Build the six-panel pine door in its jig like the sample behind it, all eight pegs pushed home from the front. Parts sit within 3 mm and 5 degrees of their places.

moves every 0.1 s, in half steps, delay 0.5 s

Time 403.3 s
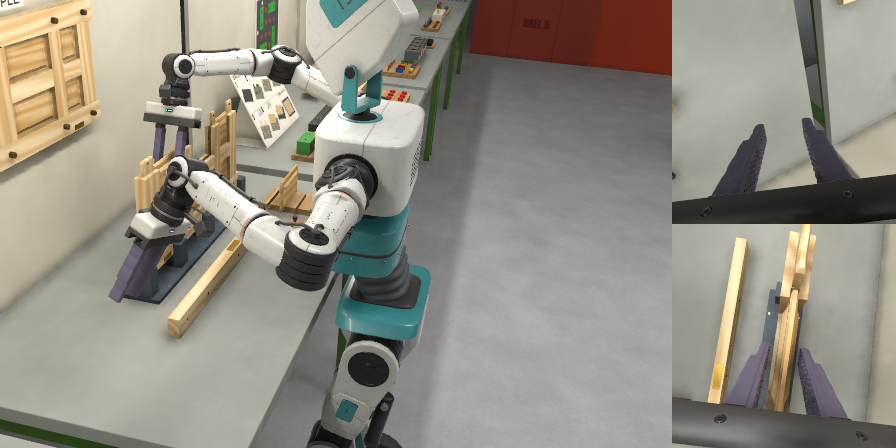C526 R409669646492594467403500523037e474612714 L413681532456588482469466411047e499635496

R539430566505500498500
R548448576508500498500
R555468584508500498500
R559484588508500498500
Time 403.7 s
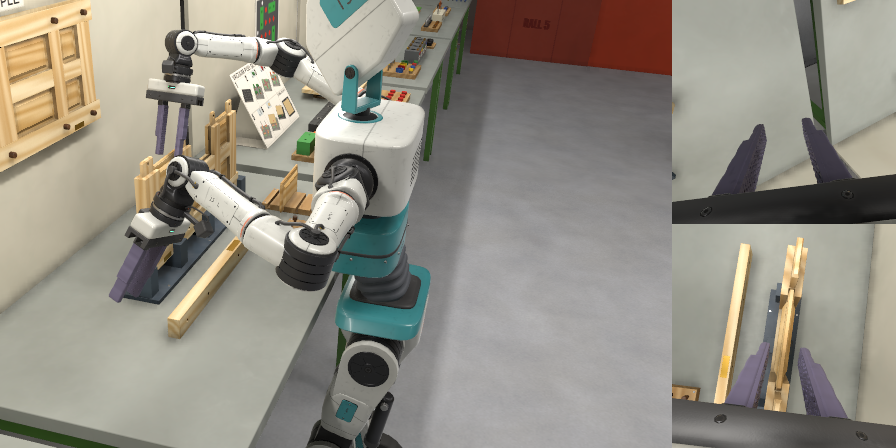C526 R410653652492594467403500523037e477607715 L413681532455588482469466411047e499635496

R560498591509500496500e552496564
R561510589509500496500e556500562
R560518587509500496500
R560526587509500496500
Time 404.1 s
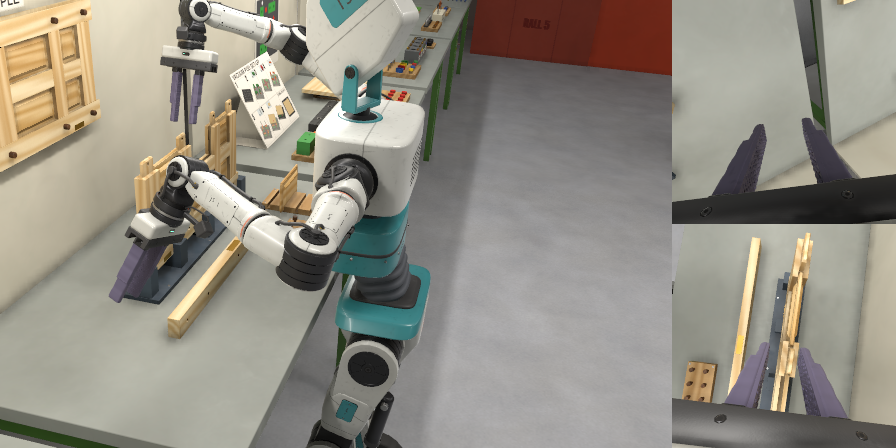C526 R418638666492595471403500524037e484599721 L413681532455588482469466411047e499635496

R558532586509500496500
R558538583509500496500
R556544582508500498493e562528549
R555550579508498498500
